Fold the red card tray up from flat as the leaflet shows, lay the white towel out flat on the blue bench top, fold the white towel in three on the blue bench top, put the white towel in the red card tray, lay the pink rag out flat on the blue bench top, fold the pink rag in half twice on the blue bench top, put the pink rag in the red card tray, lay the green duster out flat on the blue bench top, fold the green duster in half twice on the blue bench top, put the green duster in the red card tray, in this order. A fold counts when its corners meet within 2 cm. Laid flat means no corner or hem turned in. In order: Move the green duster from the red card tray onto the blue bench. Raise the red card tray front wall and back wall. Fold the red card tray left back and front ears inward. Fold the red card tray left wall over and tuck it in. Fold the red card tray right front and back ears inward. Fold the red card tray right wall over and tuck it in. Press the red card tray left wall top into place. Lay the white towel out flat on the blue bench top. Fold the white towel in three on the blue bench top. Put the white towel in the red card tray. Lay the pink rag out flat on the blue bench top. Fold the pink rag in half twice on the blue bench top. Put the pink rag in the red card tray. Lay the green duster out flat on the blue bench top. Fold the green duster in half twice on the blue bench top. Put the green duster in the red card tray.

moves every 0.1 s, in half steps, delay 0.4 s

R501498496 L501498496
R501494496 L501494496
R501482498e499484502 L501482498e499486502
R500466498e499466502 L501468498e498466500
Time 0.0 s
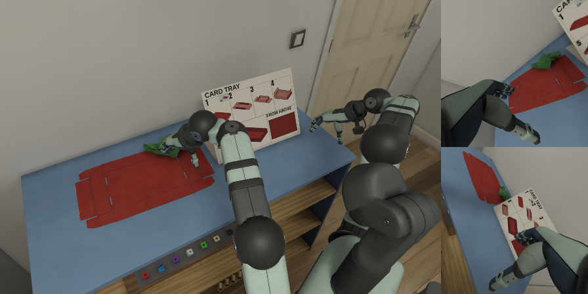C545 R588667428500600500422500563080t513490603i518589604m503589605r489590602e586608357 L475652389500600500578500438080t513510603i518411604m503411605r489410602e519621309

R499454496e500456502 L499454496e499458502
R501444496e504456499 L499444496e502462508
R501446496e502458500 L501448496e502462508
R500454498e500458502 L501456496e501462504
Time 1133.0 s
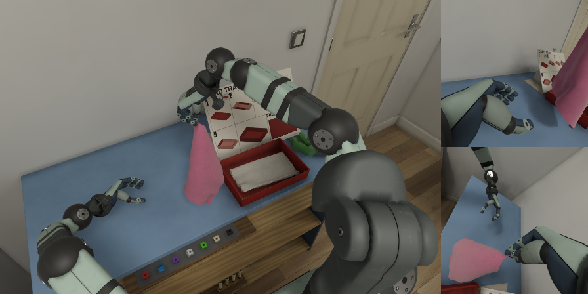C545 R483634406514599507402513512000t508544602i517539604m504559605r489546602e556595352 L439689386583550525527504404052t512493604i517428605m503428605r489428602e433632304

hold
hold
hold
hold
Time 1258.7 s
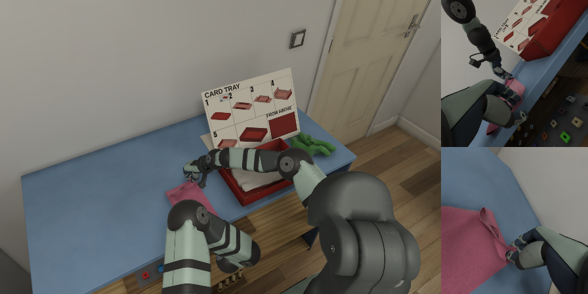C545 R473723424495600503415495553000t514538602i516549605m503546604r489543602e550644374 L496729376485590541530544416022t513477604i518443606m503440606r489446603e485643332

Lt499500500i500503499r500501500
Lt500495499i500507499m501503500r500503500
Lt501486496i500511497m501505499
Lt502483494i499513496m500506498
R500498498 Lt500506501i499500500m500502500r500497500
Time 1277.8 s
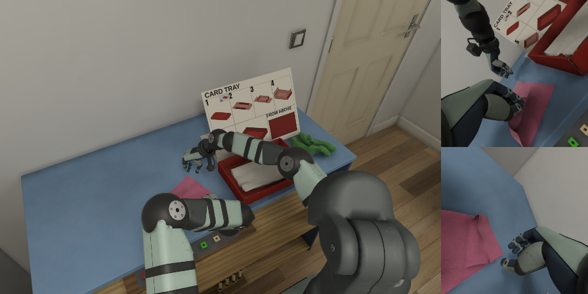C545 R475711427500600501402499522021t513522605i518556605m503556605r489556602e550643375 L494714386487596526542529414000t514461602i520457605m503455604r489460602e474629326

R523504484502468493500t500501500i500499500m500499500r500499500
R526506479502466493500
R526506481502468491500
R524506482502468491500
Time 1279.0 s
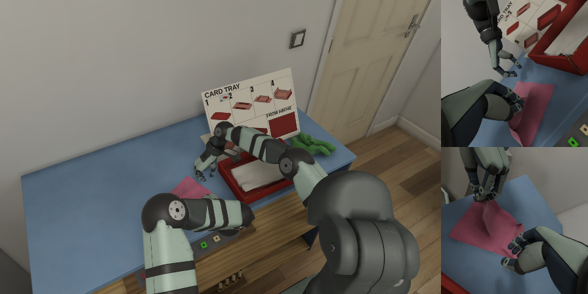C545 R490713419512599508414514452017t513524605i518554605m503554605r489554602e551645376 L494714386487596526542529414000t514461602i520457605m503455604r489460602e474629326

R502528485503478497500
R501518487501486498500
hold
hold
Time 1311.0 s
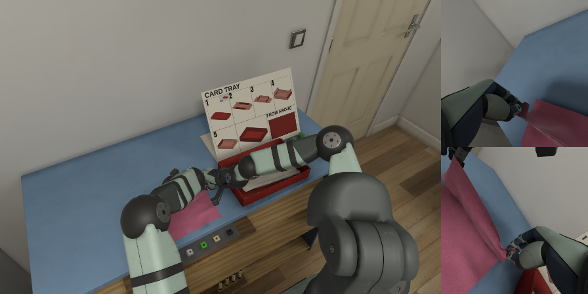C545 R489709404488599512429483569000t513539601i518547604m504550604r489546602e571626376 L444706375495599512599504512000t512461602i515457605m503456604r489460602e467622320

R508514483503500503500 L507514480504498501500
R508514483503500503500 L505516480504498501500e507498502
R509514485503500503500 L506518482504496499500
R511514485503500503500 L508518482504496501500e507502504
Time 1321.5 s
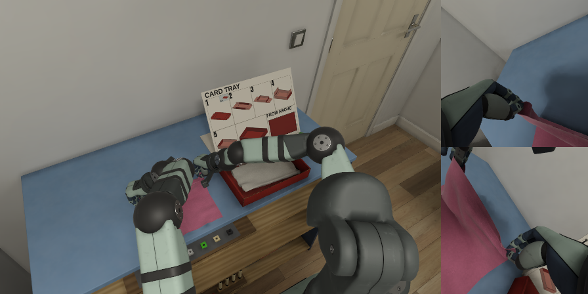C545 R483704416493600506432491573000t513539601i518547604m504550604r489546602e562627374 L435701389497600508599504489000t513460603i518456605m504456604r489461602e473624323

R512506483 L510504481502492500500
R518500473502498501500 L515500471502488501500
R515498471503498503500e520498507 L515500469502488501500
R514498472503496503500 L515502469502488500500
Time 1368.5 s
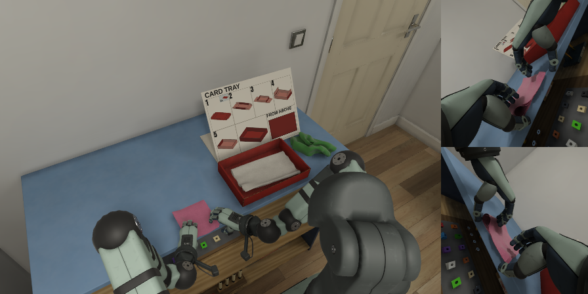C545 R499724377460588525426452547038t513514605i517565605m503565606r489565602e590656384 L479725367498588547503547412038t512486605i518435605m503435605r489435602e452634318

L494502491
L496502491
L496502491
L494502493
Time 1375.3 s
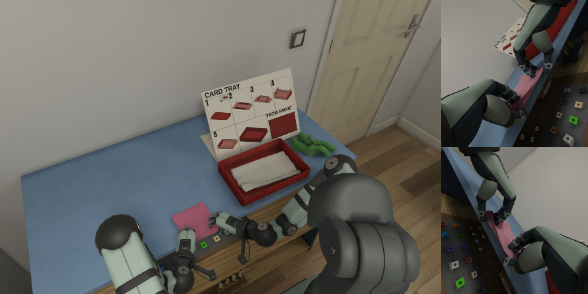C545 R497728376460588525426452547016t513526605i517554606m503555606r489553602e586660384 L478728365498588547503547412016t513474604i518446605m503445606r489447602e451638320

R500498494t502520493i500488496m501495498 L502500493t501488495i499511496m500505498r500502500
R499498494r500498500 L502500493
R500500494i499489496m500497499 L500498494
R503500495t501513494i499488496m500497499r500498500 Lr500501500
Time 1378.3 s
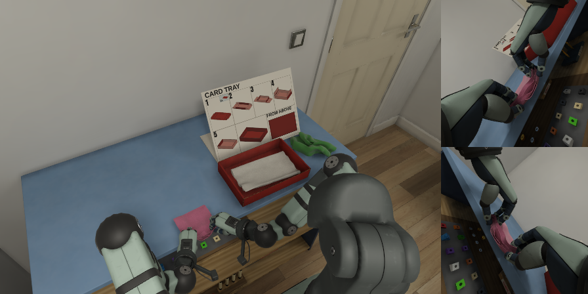C545 R497725375460588525426452547001t514535603i517549606m504549604r489544602e586658384 L479726365498588547503547412000t514464602i518451606m503451604r489456602e452635319

R486442526 L483438529
R482440535 L478438534
R479438538 L478442536
R475432541 L481438538
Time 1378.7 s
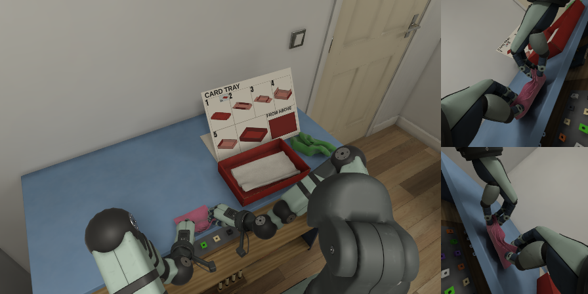C545 R495714378459588525426452547001t514535603i517549606m504549604r489544602e589647383 L477714368498588547503547412000t514464602i518451606m503451604r489456602e454620312

R477430541e499462488 L481432538
R479432538 L480432536
R481436538 L481434540
R483448531 L482446535
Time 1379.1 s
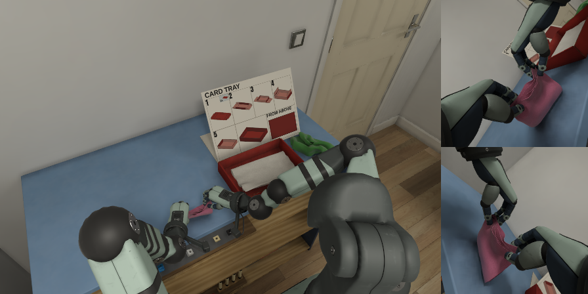C545 R490700387459588525426452547001t514535603i517549606m504549604r489544602e589635380 L472701377498588547503547412000t514464602i518451606m503451604r489456602e459608304

R485458524 L486460526
R491474513 L493476514
hold
L500496498
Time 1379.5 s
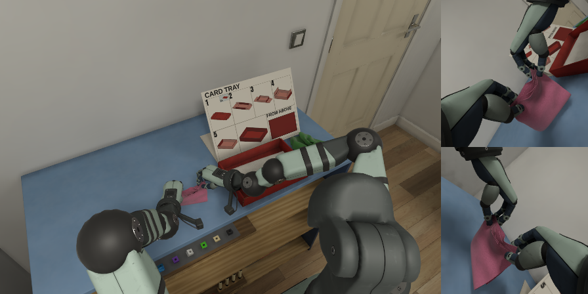C545 R486687395460588525426453547001t514535603i517549606m504549604r489544602e589629378 L468688386498588547503547412000t514464602i518451606m503451604r489456602e463601298

hold
hold
hold
hold
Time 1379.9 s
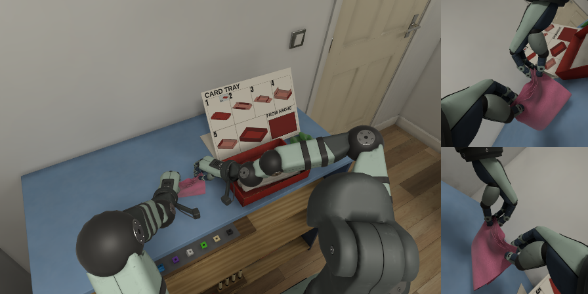C545 R484684397460588525426453547001t514535603i517549606m504549604r489544602e589627377 L467685388498588547503547412000t514464602i518451606m503451604r489456602e463600297

hold
hold
hold
hold
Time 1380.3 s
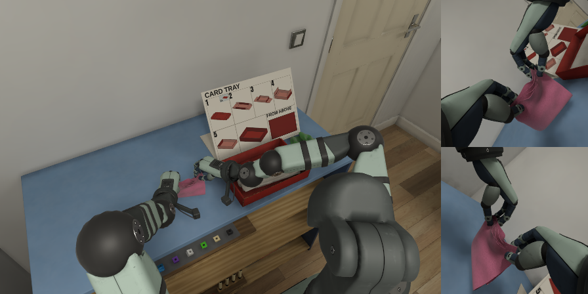C545 R484684397460588525426452547001t514535603i517549606m504549604r489544602e589627377 L467684388498588547503547412000t514464602i518451606m503451604r489456602e463600297

hold
hold
hold
hold
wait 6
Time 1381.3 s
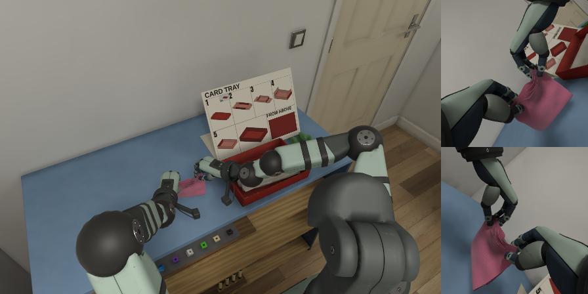C545 R484684397460588525426452547001t514535603i517549606m504549604r489544602e589627377 L467685388498588547503547412000t514464602i518451606m503451604r489456602e463600297

hold
hold
hold
hold
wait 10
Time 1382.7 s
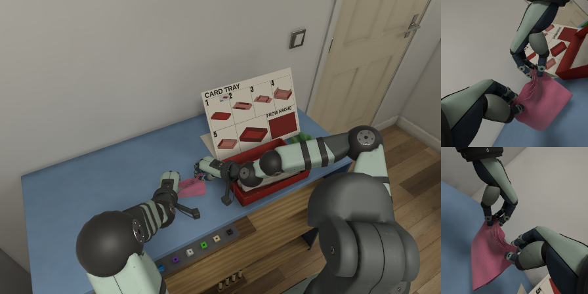C545 R484684397460588525426452547001t514535603i517549606m504549604r489544602e589627377 L467685388498588547503547412000t514464602i518451606m503451604r489456602e463600297

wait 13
B501495500
B503485500
B505472500
B507462500
B509453500
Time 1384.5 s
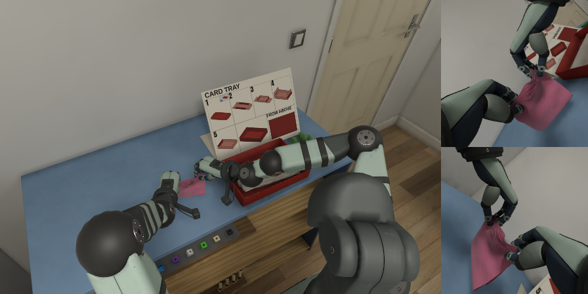C545 R485684397460588525426452547001t514535603i517549606m504549604r489544602e590627378 L467685388498588547503547412000t514464602i518451606m503451604r489456602e464600298

B511447500
B511442500
B511441500
B511441500
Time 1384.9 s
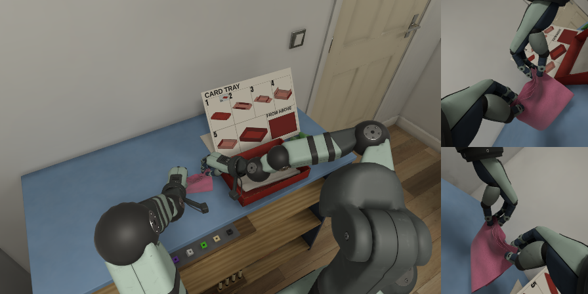C545 R495684405460588525426452547001t514535603i517549606m504549604r489544602e602627388 L477684396498588547503547412000t514464602i518451606m503451604r489456602e476600308

B511445500
B510450500
B508458500
B506468500
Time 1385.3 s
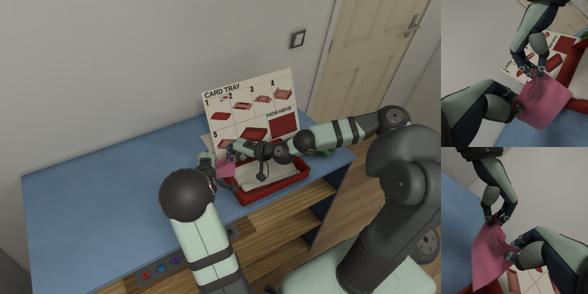C545 R515684422460588525426452547001t514535603i517549606m504549604r489544602e622627404 L497685413498588547503547412000t514464602i518451606m503451604r489456602e496600324

B504479500
B502490500
hold
L497500495
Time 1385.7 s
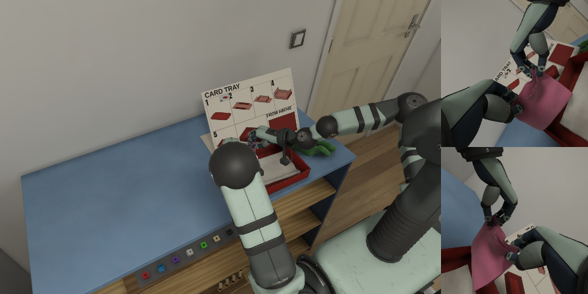C545 R532684436459588525426452547001t514535603i517549606m504549604r489544602e637627417 L514685427498588547503547412000t514464602i518451606m503451604r489456602e511600336

hold
hold
hold
hold
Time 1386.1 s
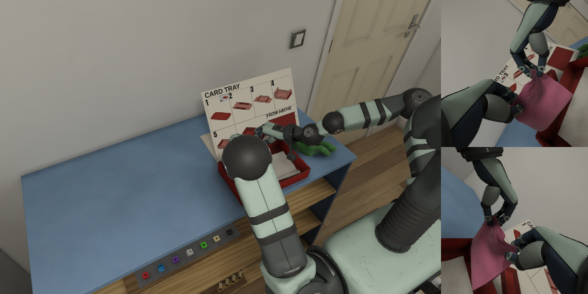C545 R534684438460588525426452547001t514535603i517549606m504549604r489544602e639627418 L517684428498588547503547412000t514464602i518451606m503451604r489456602e513600338

hold
hold
hold
hold
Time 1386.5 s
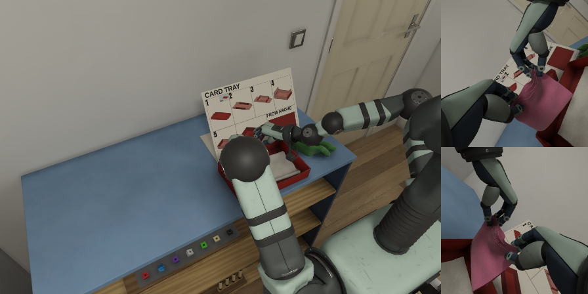C545 R535684438460588525426452547001t514535603i517549606m504549604r489544602e639627418 L517685429498588547503547412000t514464602i518451606m503451604r489456602e513600338

hold
hold
hold
hold
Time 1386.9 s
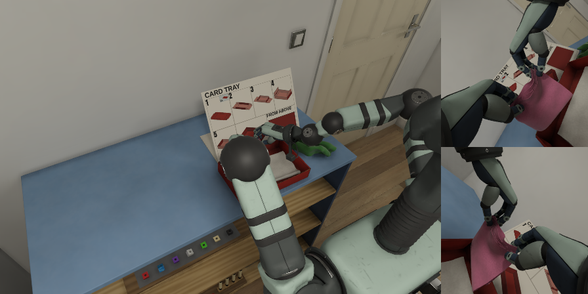C545 R534684438460588525426452547001t514535603i517549606m504549604r489544602e639627418 L517685429498588547503547412000t514464602i518451606m503451604r489456602e513600338

hold
hold
hold
hold
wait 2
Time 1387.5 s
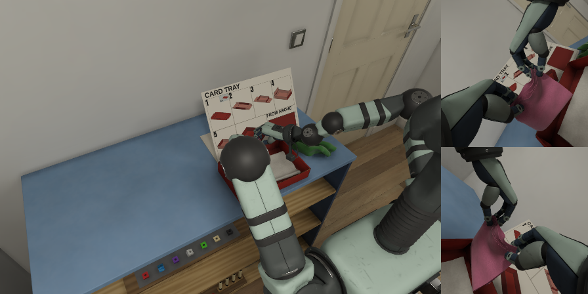C545 R534684438460588525426452547001t514535603i517549606m504549604r489544602e639627418 L517685428498588547503547412000t514464602i518451606m503451604r489456602e513600338

hold
hold
hold
hold
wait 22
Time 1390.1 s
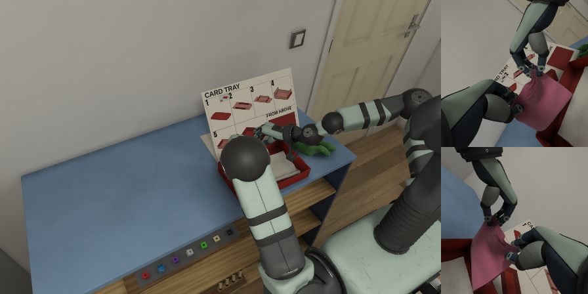C545 R534684438460588525426452547001t514535603i517549606m504549604r489544602e639627418 L517685428498588547503547412000t514464602i518451606m503451604r489456602e513600338

hold
hold
hold
hold
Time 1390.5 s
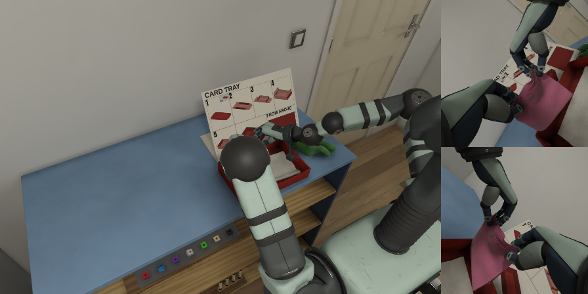C545 R534684438460588525426452547001t514535603i517549606m504549604r489544602e639627418 L517685428498588547503547412000t514464602i518451606m503451604r489456602e513600338

hold
hold
hold
hold
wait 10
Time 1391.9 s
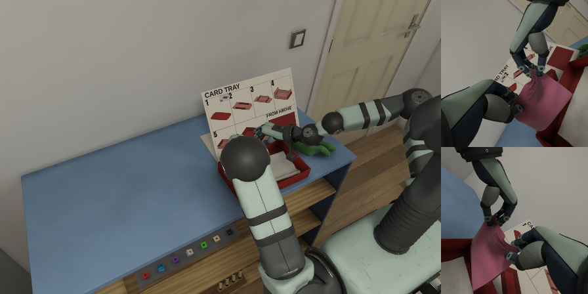C545 R534684438460588525426452547001t514535603i517549606m504549604r489544602e639627418 L517685428498588547503547412000t514464602i518451606m503451604r489456602e513600338

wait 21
R495518520510500506500 L498514509498500499500
R487538540519500512500 L497532519493500498500
R488548544521500511500 L499544521493500496500
R490548533518500508500 L500548516495500497500
R495540514 L501540504
R501528498503500503500 L501528496
R504512493 L502514491
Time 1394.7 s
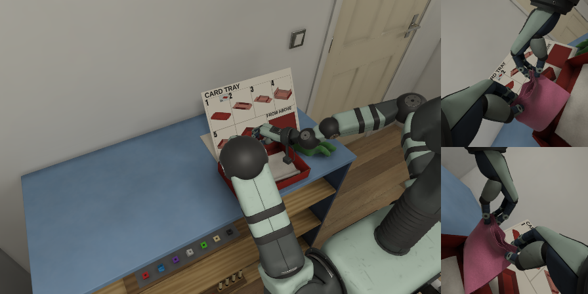C545 R532690445455582534429443541001t514535603i517549606m504549604r489544602e638635421 L516691432500590543504543410000t514464602i518451606m503452604r489456602e512605343

hold
hold
hold
R500500498
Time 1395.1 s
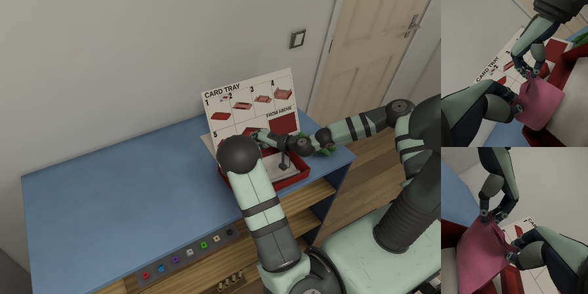C545 R532697447453579538430440539001t514536603i517549606m504549605r489544602e637640423 L516698433500590543504543410000t514464602i518451606m503452604r489456602e511609347

hold
hold
hold
hold
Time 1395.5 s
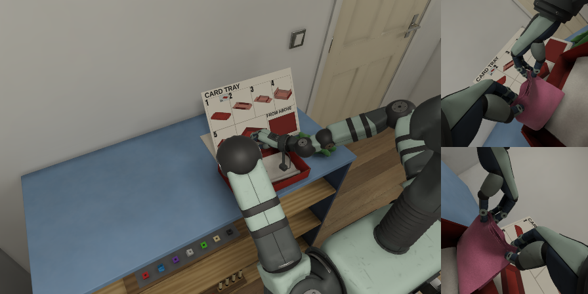C545 R532697447453580538430440539001t514536603i517549606m504549605r489544602e637640423 L516698433500590543504543410000t514464602i518451606m503452604r489456602e511609347

R492498510504500501500 L493498512
R487498522507500502500 L485496524
R488500519507500504500 L487498522
R493500512507500502500 L495500512
R496500507505500503500 L497500505
R497502505 L499502502
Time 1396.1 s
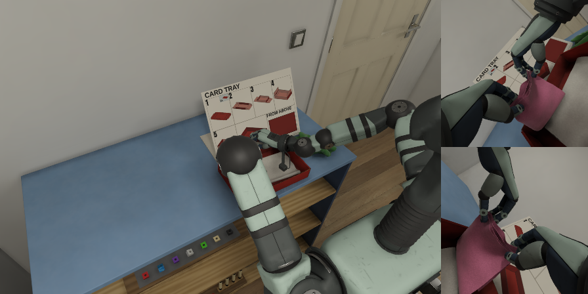C545 R531697449452578539430439538001t514536603i517549606m504549605r489544602e635641423 L515698434500590543504543410000t514464602i518451606m503452604r489456602e511610348

R500506498502500501500 L501506498502500501500
R504508493 L502510493504500501500
R505510488 L502510491504500501500
R507510486 L503508489504500501500
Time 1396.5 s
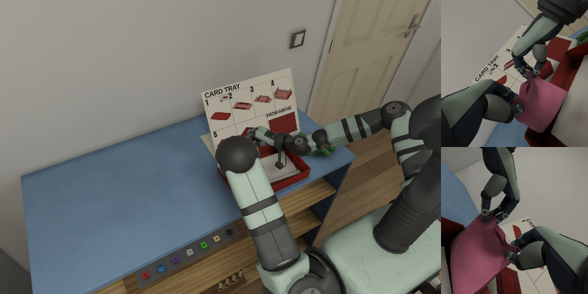C545 R529697452450576542432436535001t514536603i517549606m504549605r489544602e633643424 L514698438500590543504543410000t514464602i518451606m503452604r489456602e511611349

R513512476498500499500e507512502 L508510482505500503500
R517514469 L512512474507500504500
R513508476 L509508479
hold
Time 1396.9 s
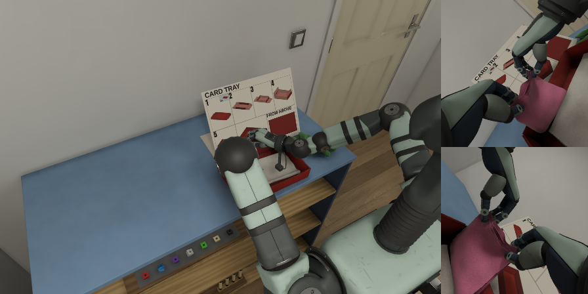C545 R530700451450575543432435535001t514536603i517549606m504549605r489544602e634644424 L514700437499589545503545411000t514464602i518451606m503452604r489456602e510613350

L500500498
R500500498
hold
hold
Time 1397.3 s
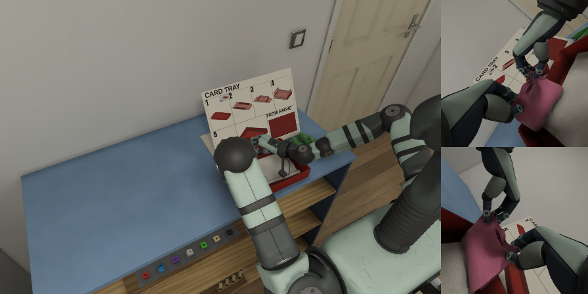C545 R532702446451576542432436535001t514536603i517549606m504549605r489544602e635645424 L516702433497588548503548412000t514464602i518451606m503452604r489456602e509613351

L501496498
hold
hold
hold
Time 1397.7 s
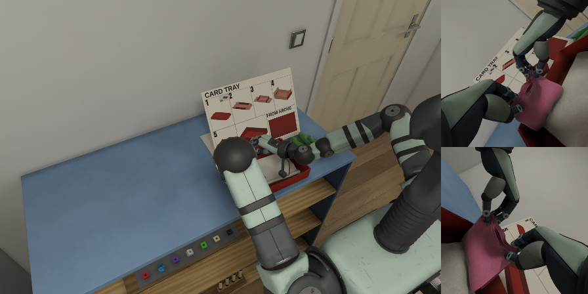C545 R532702446451576542432436535001t514536603i517549606m504549605r489544602e635645424 L516702433498588548503548412000t514464602i518451606m503452604r489456602e509613351

R512508481495500497500 L508508483502500501500
R522518466488500495500 L515520469
R524524457486500493500 L517528463502500501500
R522530455485500491500 L517532463
